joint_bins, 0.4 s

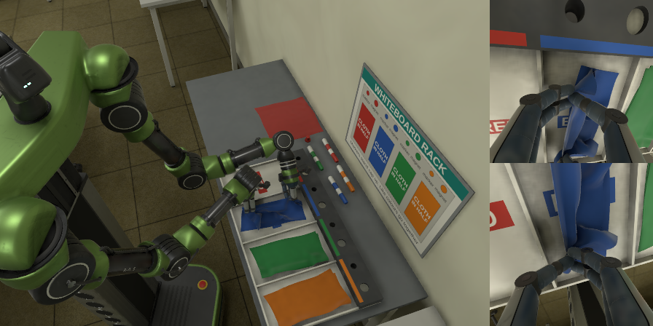R joints -54 26 72 24 -78 128, 392 253 38, 4 -15 -99, 26 -95 16, 0, tips 0 -5 141, 12 3 145, -12 5 143. L joints 24 13 87 50 -98 96, 545 312 37, 5 -15 -99, 36 -92 16, 0, tips 0 6 142, 12 -4 144, -12 -5 144. Torso joints 609. Base. Camera 512 -461 1227, -10 61 -78, 99 10 -6

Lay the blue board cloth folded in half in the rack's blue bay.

127 123 134 130 144 147 0 128 128 128 128 128 128 128 128 128 128 128 131 116 126 128 0 128 128 128 128 128 128 128 128 128 128 128 128 128
